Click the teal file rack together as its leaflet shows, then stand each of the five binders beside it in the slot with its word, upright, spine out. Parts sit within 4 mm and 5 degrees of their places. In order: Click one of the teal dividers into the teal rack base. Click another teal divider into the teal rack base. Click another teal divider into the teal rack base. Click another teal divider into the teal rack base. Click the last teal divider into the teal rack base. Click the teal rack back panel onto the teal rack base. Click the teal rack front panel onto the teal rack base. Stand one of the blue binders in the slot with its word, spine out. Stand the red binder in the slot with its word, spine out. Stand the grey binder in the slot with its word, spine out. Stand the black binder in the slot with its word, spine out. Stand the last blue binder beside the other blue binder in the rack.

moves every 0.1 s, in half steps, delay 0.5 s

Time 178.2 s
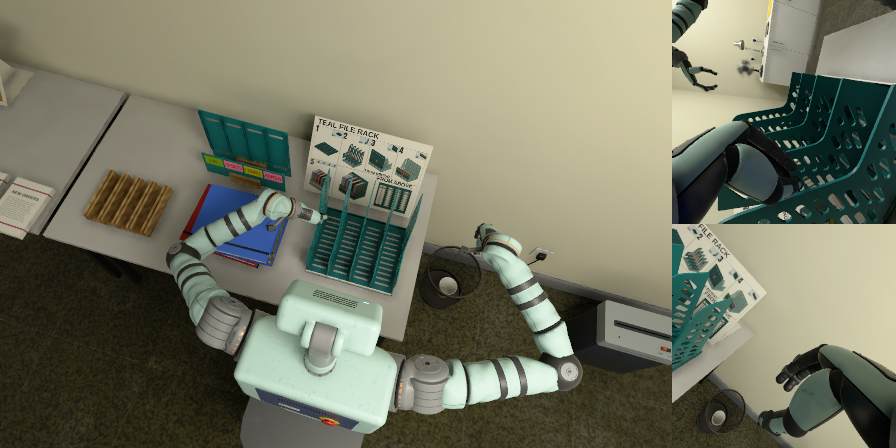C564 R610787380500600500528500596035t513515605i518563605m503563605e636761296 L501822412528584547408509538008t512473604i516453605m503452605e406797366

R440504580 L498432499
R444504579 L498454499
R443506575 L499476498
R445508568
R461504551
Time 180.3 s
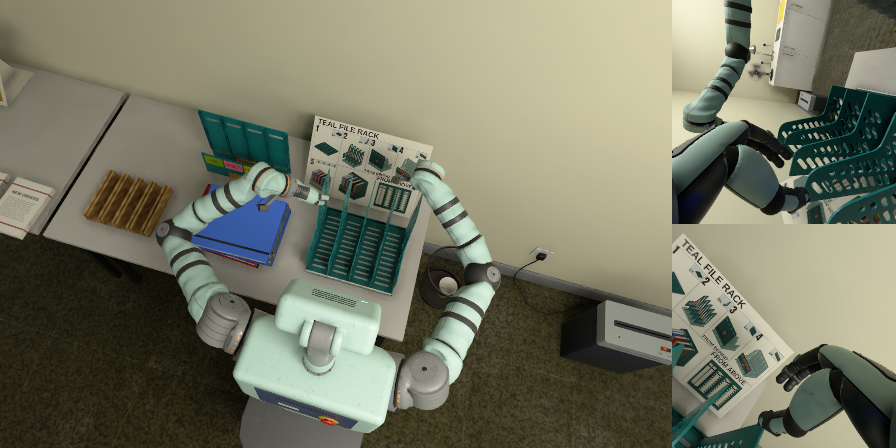C564 R575791428501600500528500596035t513515605i518563605m503563605e605766342 L500787410528584547408510538035t513485604i517437605m503437605e406780374

L537472491498510478500e513500509
L547462490495512468500e515500510
L555450490492510461500e518500511
L560436493490508453500e521498515
L563424500486504446500e525498515
L562416511482498441500e528500517
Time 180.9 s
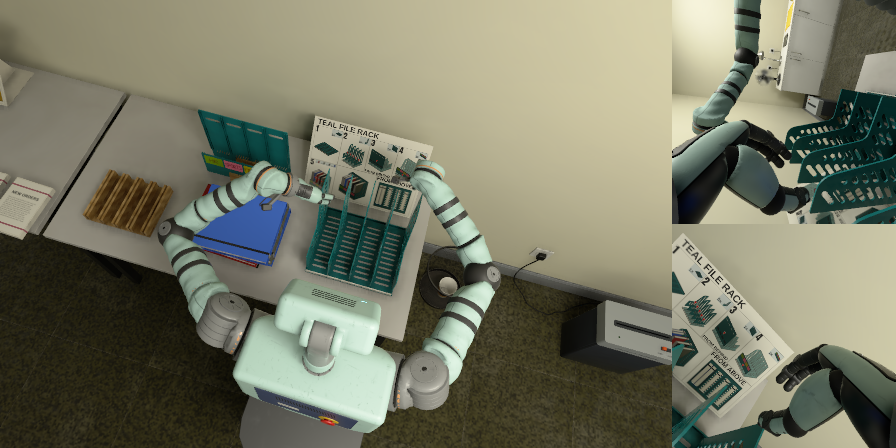C564 R575791428501600500528500596035t513515605i518563605m503563605e605766342 L506783409539581543412520542035t513485604i517437605m503437605e408780375

L554408528479488435500e530498516
L545408547472478435500e534498517
L533414569465468439500e537496518
L520432590461458445500
L507458608455448453500e541496517
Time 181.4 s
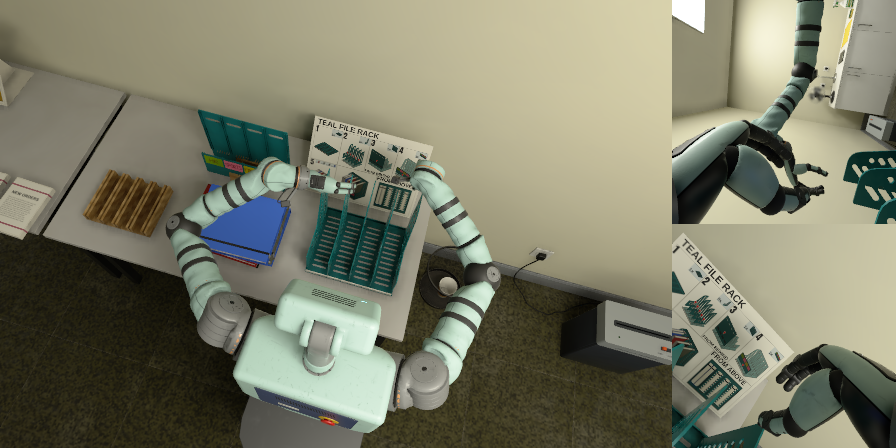C564 R575791428501600500528500596035t513515605i518563605m503563605e605766342 L521767409571563533430557543035t513485604i517437605m503437605e412779378

L497486616450442467500e542490517
L490518614447440482500e542486517
L487542598444444496500e542484515
L487558577444452508500e539480513
L487570554445460518500e537478512
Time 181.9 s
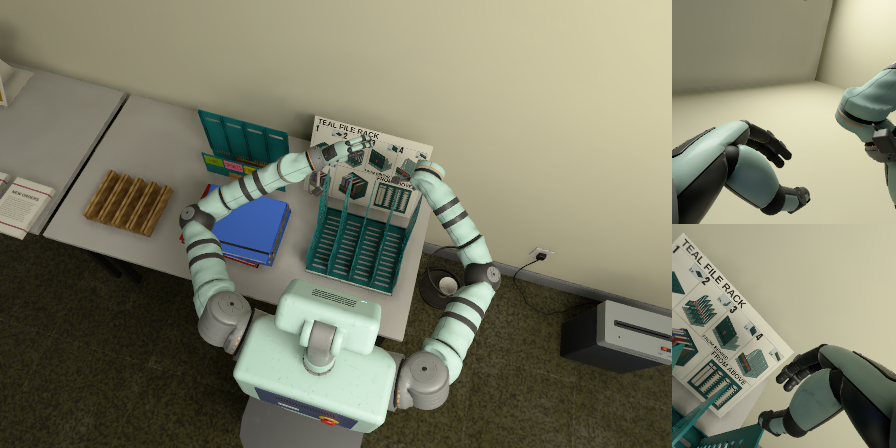C564 R576791428501600500528500596035t513515605i518563605m503563605e605766342 L531744432585528545470595497035t513485604i517437605m503437605e423775384

L487580533445466527500e537476512
R499496496 L486582515445472533500e534474511
L484580496446480537500e534474509
L480572483449486538500e529476506
L479562473453492537500
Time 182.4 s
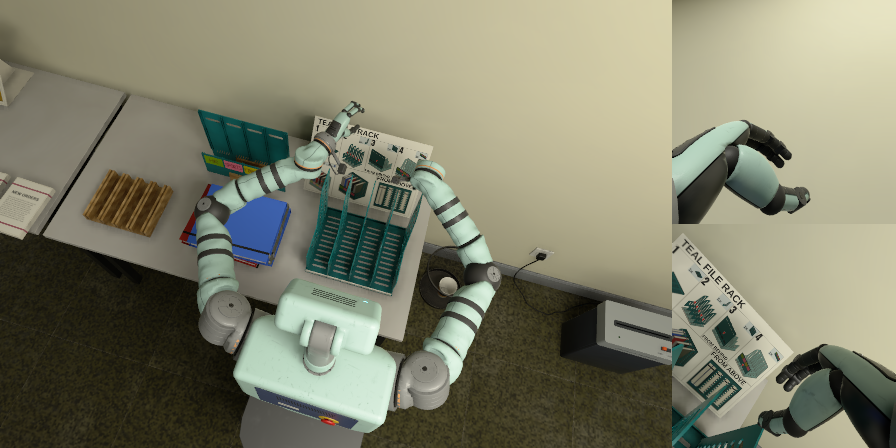C564 R576791428501600500528500596035t513515605i518563605m503563605e605766342 L527758457558556559486579440035t513485604i517437605m503437605e433770387

L482552466456498536500
L483540463462502532500
L483528465468504526500
L487520469475504522500
L491512476482504516500
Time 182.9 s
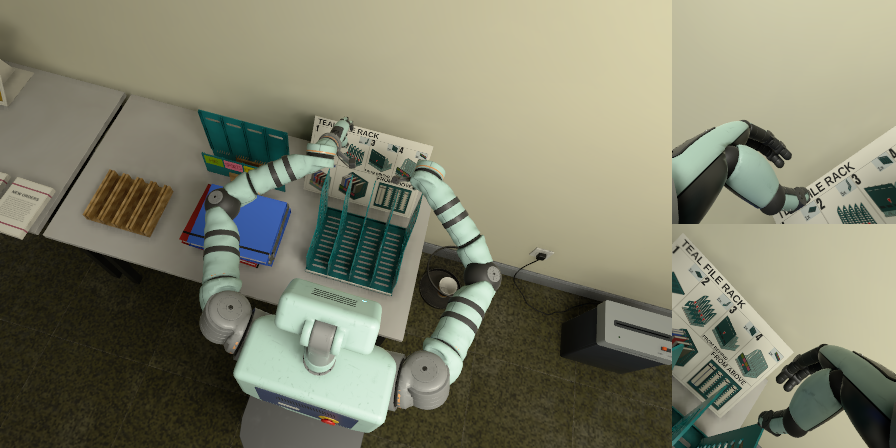C564 R576791428501600500528500596035t513515605i518563605m503563605e605766342 L521782455525592530480535408035t513485604i517437605m503437605e440764389

L495506483488504510500
L497500490493502504500
L496498495
hold
hold
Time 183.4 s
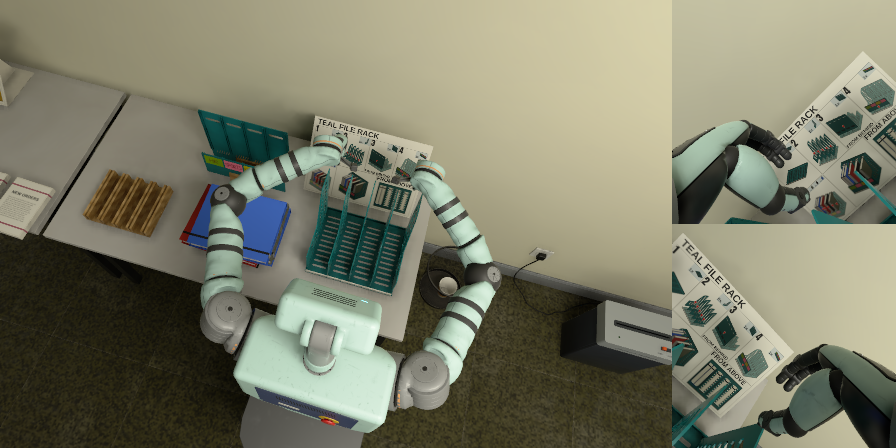C564 R576791428501600500528500596035t513515605i518563605m503563605e605766342 L517790446502600503472503404035t513485604i517437605m503437605e444761390

hold
B500502500
B500507500
B501515500
B501525500
B502533500
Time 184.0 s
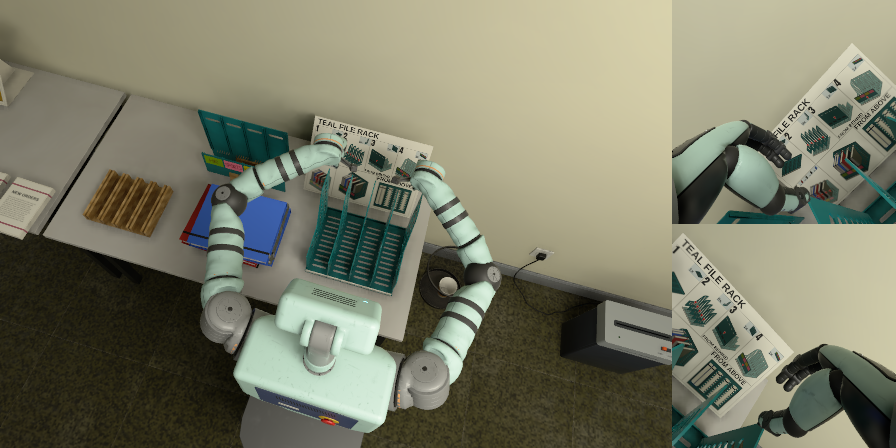C564 R575791428501600500528500596035t513515605i518563605m503563605e605766342 L516791445500600500471500404035t513485604i517437605m503437605e444761390

L488498501 B502540501
B502548501
B503554501
B503559501
B503563501
